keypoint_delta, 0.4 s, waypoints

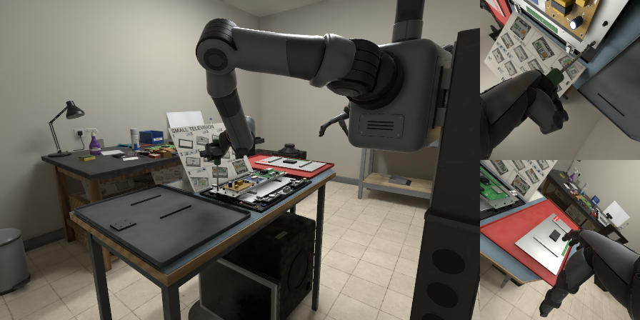R 503 186 1373, 0 100 0, -83 0 55, 96, tips 17 -26 116, 31 121 114, 6 122 115, -20 122 111. L -156 201 969, -96 27 -1, -11 -44 -89, 0, tips 23 -36 94, 25 -43 68, 6 -37 65, -13 -35 58. Base. Camera 370, 0 22 98, 100 1 0

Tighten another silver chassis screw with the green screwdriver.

R500501501t500497498i500500501m500500500r500500500 L500502479514500604529500598t500500500i500498496m500498493r500501500 B500500500
